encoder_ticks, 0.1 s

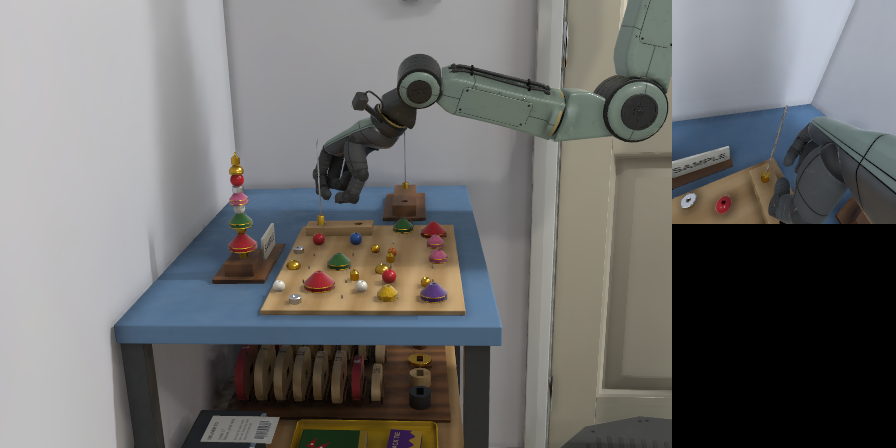R joints -15 6 100 -21 -71 63, 637 105 817, 22 26 -94, 76 -65 0, 10, tips 22 36 128, 23 77 130, 8 52 90, -13 49 79. Torso joints 655. Base. Camera 276 1308 1155, 27 -92 -29, -96 -27 -4
1872,2113,3191,1805,1244,2768,10,22,36,128,23,77,130,8,52,90,-13,49,79,655,0,0,2048

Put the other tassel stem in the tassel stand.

1868,2114,3153,1798,1280,2789,9,22,36,128,23,76,130,7,52,90,-13,48,79,655,0,0,2048
